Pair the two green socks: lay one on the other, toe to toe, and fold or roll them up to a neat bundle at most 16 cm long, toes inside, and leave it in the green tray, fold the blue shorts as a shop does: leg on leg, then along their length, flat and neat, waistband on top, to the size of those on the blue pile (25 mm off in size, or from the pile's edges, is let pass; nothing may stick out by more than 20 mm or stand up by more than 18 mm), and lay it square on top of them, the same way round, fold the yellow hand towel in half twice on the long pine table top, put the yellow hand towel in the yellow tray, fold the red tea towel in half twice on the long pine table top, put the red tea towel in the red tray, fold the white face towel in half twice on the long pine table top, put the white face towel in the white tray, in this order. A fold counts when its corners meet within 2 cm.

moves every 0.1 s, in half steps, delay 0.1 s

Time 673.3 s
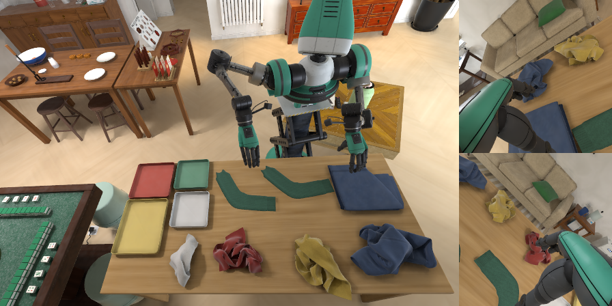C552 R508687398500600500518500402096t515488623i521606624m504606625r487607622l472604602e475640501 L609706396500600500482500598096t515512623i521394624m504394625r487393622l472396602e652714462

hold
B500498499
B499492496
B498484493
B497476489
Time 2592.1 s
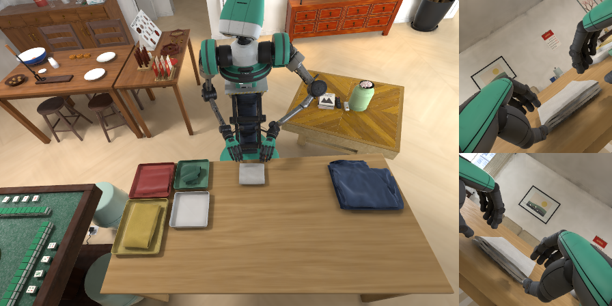C552 R492764449524568430522426436033t515523624i521571625m504571625r488571622l472573609e443740575 L525764445474568432525573563033t515477624i521430625m504430625r487430621l472427609e611710528

hold
R499496498504500500500t500496500i500504500m500504500r500505500l500504500 L502498506t500502500i500497500m500497500r500497500l500497500
R501490497508500504500t500491500i500509500m500509500r500510500l500510500 L505496513498502501500t500508500i500492500m500492500r500491500l500492500
R502480493512500504500t500489500i500511500m500511500r500511500l501509500 L508492527496504501500t500511500i500489500m500488500r500488500l500489500
R505472490517502506500r500508500l501506500 L511490536497506503500i500491500m500491500e523486515
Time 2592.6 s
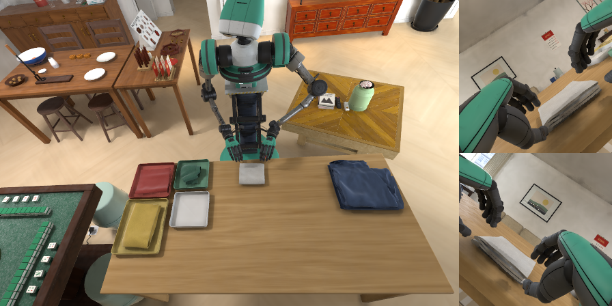C552 R492763448523570432523428434040t515520624i521574625m504574625r488575622l472577609e442740574 L525764447473568431525574563038t515479624i521427625m504427625r487426621l472424610e612710529

R508468486522504509500l500504500 L514488544495508504500e526482518
R510468481527504509500 L513490546494508502500e525484521
R514478475531504510500 L507494542496506501500t500501500
R519490470533504509500e510500424 L502498533496504501500
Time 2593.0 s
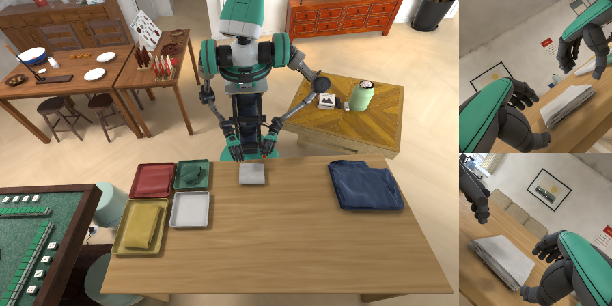C552 R493758446518581444525441423056t515512624i521582625m504582625r488583622l473585609e440740567 L528761456469565430527576559055t515488624i521418625m504418625r487417621l472416610e617707533

R528498460533504509500e517494408 L498502529496504501500
R533500451534506511500e520484394 L497506527496504501500
R541500449536506510500e521470385 L498506522
R541504449533506509500e519460386 L497510520498502501500
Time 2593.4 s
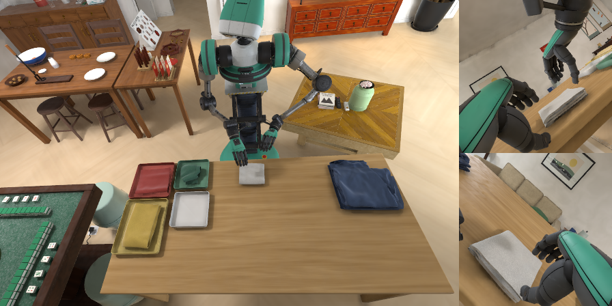C552 R498757438510593465525464410056t515511624i521582625m504582625r488583622l473585609e443738548 L528761462466563430527578556056t515488624i521418625m504418625r487417621l472416610e619707536

R536506453531504508500e520456399 L498512518498504501500
R530508461526504507500e524456414 L499514513
R524508472521502505500e520462439 L498514507
R515512482517500504500e514470458 L497516503
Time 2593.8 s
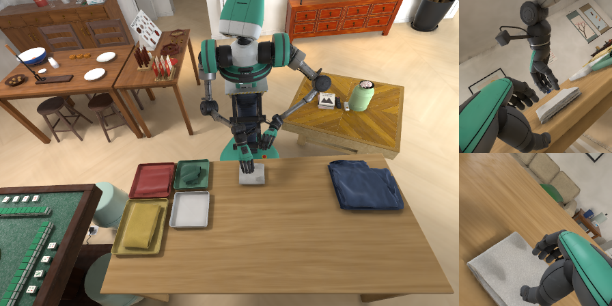C552 R505759429503599487523487404056t515511624i521582625m504582625r488583622l473585609e448729526 L527764466465562430528579555056t515489624i521418625m504418625r487417621l472416610e619708537

R511518489512500504500e505476468 L496522501
R508526493510500503500e499480475 L496528501
R504528494507500502500e501488485 L496528501
R500526496504500500500 L494526500
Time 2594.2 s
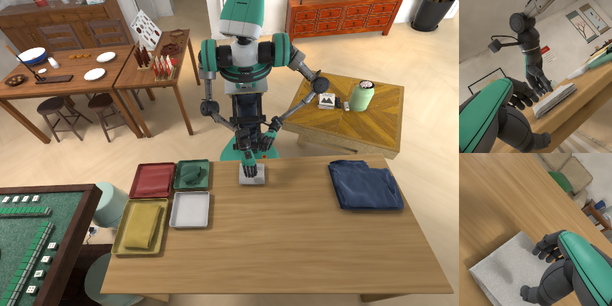C552 R508763426500600498523498403056t515511624i521582625m504582625r488583622l473585609e450724518 L527769466465562430528579555056t515489624i521418625m504418625r487417621l472416610e617710536

R501518497 L496518500
R500510500 L498510501
R501504502 L498504501
hold
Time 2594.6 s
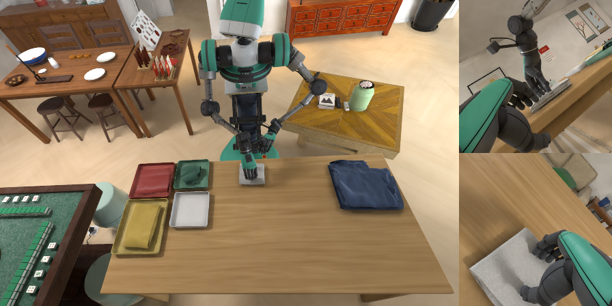C552 R508767426500600500523500403056t515511624i521582625m504582625r488583622l473585609e450723517 L526773466464562430528579555056t515489624i521418625m504418625r487417621l472416610e614712536

hold
hold
R501500502
R500500504
R499500509
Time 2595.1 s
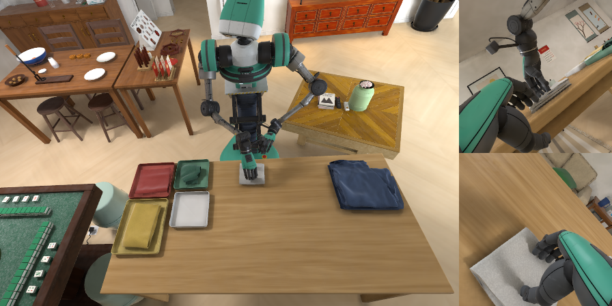C552 R508768426500600500523500403056t515511624i521582625m504582625r488583622l473585609e450723517 L526773466465562430528579555056t515489624i521418625m504418625r487417621l472416610e614712536

R500500513500498500500
R500500517t500500501
R499502520500498500500
R500502522500498500500t500499501
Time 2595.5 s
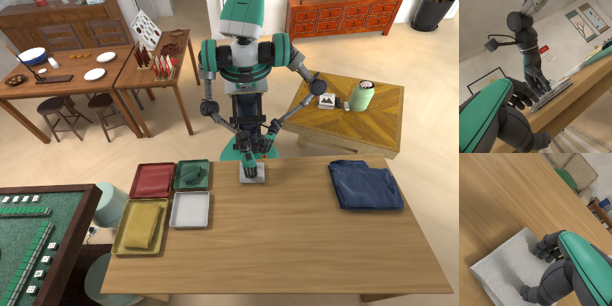C552 R508768429500600499524499403056t515512624i521582625m504582625r488583622l473585609e449724519 L526773466465562430528579555056t515489624i521418625m504418625r487417621l472416610e614712536

R501500521
R501500521502498499500e485502506
R501500521502496499500e480500503
R499500520e483502506 L500500500
